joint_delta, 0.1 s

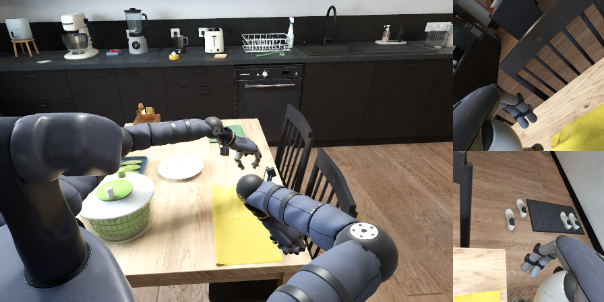R joints 95 14 -103 93 -108 102 -24, 551 -62 845, 15 15 -98, 27 -96 -10, 34, tips 15 22 124, 24 71 125, 6 71 125, -10 40 66, -21 39 59. L joints 93 35 -100 59 100 -38 -21, 760 230 885, 23 6 -97, -77 62 -14, 28, tips 15 -25 124, 24 -68 125, 7 -68 126, -10 -41 66, -21 -40 59. Torso joints 578. Camera -8 -354 1488, 65 58 -49, 66 -75 -1

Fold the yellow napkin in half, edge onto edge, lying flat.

R576544462566562481511499t500500500i500500500m500500500r500500500l500500500 L542550494570490473530499t500500500i499499500m500500500r500500499l499500499
